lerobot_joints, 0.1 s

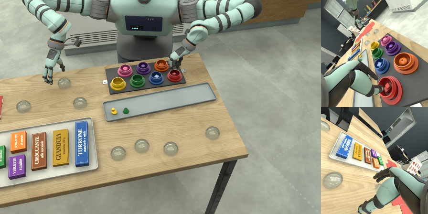R joints 135 94 -97 111 -130 94 -137, 595 -340 931, 0 0 -100, 90 -43 0, 71, tips 13 -3 105, 18 81 106, 4 81 105. L joints 130 96 -95 136 118 -53 21, 453 156 872, 0 0 -100, -51 86 0, 8, tips 13 -25 105, 13 -54 106, 5 -37 62. Torso joints 73. Base. Camera 1514 69 1822, -65 2 -76, -1 100 3
{"right_j1.pos": 134.6, "right_j2.pos": 94.0, "right_j3.pos": -97.0, "right_j4.pos": 110.8, "right_j5.pos": -130.3, "right_j6.pos": 93.6, "right_j7.pos": -136.8, "right_grip.pos": 88, "right_thumb_x.pos": 13.0, "right_thumb_y.pos": -2.8, "right_thumb_z.pos": 104.7, "right_index_x.pos": 18.0, "right_index_y.pos": 81.3, "right_index_z.pos": 105.8, "right_middle_x.pos": 3.5, "right_middle_y.pos": 80.9, "right_middle_z.pos": 105.2, "left_j1.pos": 129.8, "left_j2.pos": 95.8, "left_j3.pos": -94.7, "left_j4.pos": 136.3, "left_j5.pos": 118.3, "left_j6.pos": -52.6, "left_j7.pos": 21.1, "left_grip.pos": 10, "left_thumb_x.pos": 13.0, "left_thumb_y.pos": -24.7, "left_thumb_z.pos": 104.7, "left_index_x.pos": 12.9, "left_index_y.pos": -54.1, "left_index_z.pos": 105.7, "left_middle_x.pos": 5.1, "left_middle_y.pos": -36.6, "left_middle_z.pos": 62.1, "t1.pos": 73.4, "forward.pos": 0.0, "left.pos": 0.0, "turn_left.pos": 0.0}

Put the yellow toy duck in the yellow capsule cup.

{"right_j1.pos": 134.3, "right_j2.pos": 92.0, "right_j3.pos": -96.8, "right_j4.pos": 110.6, "right_j5.pos": -130.9, "right_j6.pos": 94.3, "right_j7.pos": -135.0, "right_grip.pos": 67, "right_thumb_x.pos": 13.0, "right_thumb_y.pos": 7.2, "right_thumb_z.pos": 104.7, "right_index_x.pos": 18.0, "right_index_y.pos": 71.3, "right_index_z.pos": 105.8, "right_middle_x.pos": 3.5, "right_middle_y.pos": 69.9, "right_middle_z.pos": 105.2, "left_j1.pos": 131.1, "left_j2.pos": 96.4, "left_j3.pos": -94.1, "left_j4.pos": 136.1, "left_j5.pos": 119.6, "left_j6.pos": -54.4, "left_j7.pos": 23.0, "left_grip.pos": 11, "left_thumb_x.pos": 12.9, "left_thumb_y.pos": -24.6, "left_thumb_z.pos": 104.7, "left_index_x.pos": 12.6, "left_index_y.pos": -54.4, "left_index_z.pos": 105.6, "left_middle_x.pos": 5.1, "left_middle_y.pos": -36.7, "left_middle_z.pos": 61.9, "t1.pos": 73.4, "forward.pos": 0.0, "left.pos": 0.0, "turn_left.pos": 0.0}
